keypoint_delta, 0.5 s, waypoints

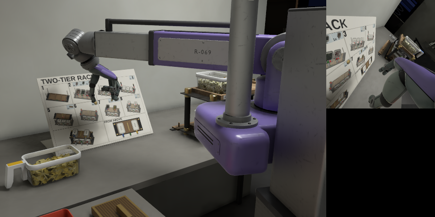R -214 274 1122, -5 100 -2, 80 5 59, 68, tips 15 6 122, 23 89 123, 6 89 123, -8 31 79, -18 32 70. Base. Camera 1274, 0 27 96, 100 0 0

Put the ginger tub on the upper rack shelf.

R394549357492496489497503496t500500500i500500500m500500500r500500499l501500500
